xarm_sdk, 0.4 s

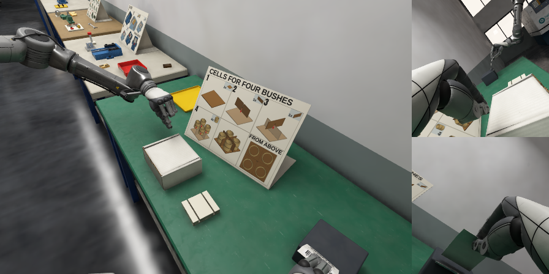R 510 -563 147, 86 -10 -50, 50 -6 86, 0, tips 18 46 134, 18 58 135, 7 48 68, -11 45 61. L 637 16 133, -5 -57 -82, 7 82 -57, 0, tips 18 -44 134, 18 -54 135, 7 -48 68, -11 -47 61. Base. Camera 225 -533 624, 58 52 -63, 67 -74 0
right.set_servo_cartesian([510.2, -563.4, 146.8, 120.3, 0.0, 83.1])
right.set_gripper_position(0)
right.move_thumb(17.9, 46.2, 133.6)
right.move_index(17.7, 57.8, 134.8)
right.move_middle(7.0, 48.1, 68.5)
right.move_ring(-10.7, 45.4, 60.9)
left.set_servo_cartesian([637.3, 15.7, 132.6, -145.0, -0.1, 175.0])
left.set_gripper_position(0)
left.move_thumb(17.5, -44.5, 134.1)
left.move_index(18.3, -54.0, 135.2)
left.move_middle(7.0, -48.3, 68.3)
left.move_ring(-11.1, -46.8, 60.6)
base.move(0.0, 0.0, 0.0)

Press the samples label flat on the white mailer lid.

right.set_servo_cartesian([514.8, -482.3, 164.3, 119.4, 0.0, 81.7])
right.set_gripper_position(5)
right.move_thumb(17.9, 55.1, 130.6)
right.move_index(19.5, 46.6, 130.3)
right.move_middle(7.0, 48.5, 67.8)
right.move_ring(-10.7, 46.2, 60.5)
left.set_servo_cartesian([637.0, 15.9, 132.8, -145.1, -0.1, 175.0])
left.move_thumb(21.3, -74.6, 119.6)
left.move_index(24.5, -24.1, 119.1)
left.move_middle(7.0, -48.3, 68.4)
left.move_ring(-11.6, -46.6, 60.8)
base.move(0.0, -0.1, 0.0)
